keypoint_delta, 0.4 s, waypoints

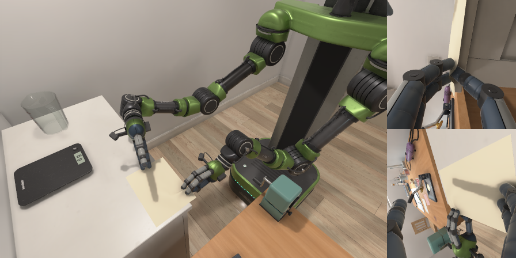R -158 513 389, 29 57 -77, -20 82 54, 126, tips 0 -75 146, 12 74 146, -12 74 146. L -21 584 344, -80 0 -60, 0 100 0, 0, tips 0 6 147, 12 -4 148, -12 -4 148. Camera 1366, 0 68 73, 100 1 0

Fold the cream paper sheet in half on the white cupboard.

R500502500499499500499499500t500500500i500502500m500502499 L495471506508502490498505502t500493497i500507497m500507497
